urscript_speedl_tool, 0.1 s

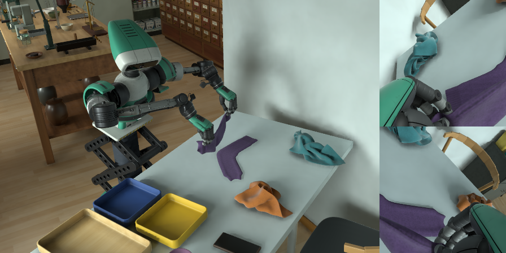R 18 931 1598, 0 100 0, 93 0 -37, 0, tips 16 48 121, 20 59 126, 3 54 124, -12 52 122, -28 53 109. L 137 932 1871, 0 100 0, -85 0 53, 0, tips 14 -49 120, 26 -55 125, 3 -57 125, -12 -51 121, -28 -53 109. Base. Camera 1075, -3 47 88, 100 6 0

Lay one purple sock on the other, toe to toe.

speedl(in_tool([0.001, 0.070, 0.054, 0.00, 0.00, 0.00]), a=5) # right
rq_move(255) # right
set_thumb([0.000, 0.000, 0.000]) # right
set_index([0.000, 0.000, 0.000]) # right
set_middle([0.000, 0.000, 0.000]) # right
set_ring([0.000, 0.000, 0.000]) # right
set_little([0.000, 0.000, 0.000]) # right
speedl(in_tool([-0.007, -0.062, 0.060, 0.02, 0.00, -0.09]), a=5) # left
rq_move(254) # left
set_thumb([0.000, 0.000, 0.000]) # left
set_index([0.000, 0.000, 0.000]) # left
set_middle([0.000, 0.000, 0.000]) # left
set_ring([0.000, 0.000, 0.000]) # left
set_little([0.000, 0.000, 0.000]) # left
set_base([0.000, 0.000, 0.00])
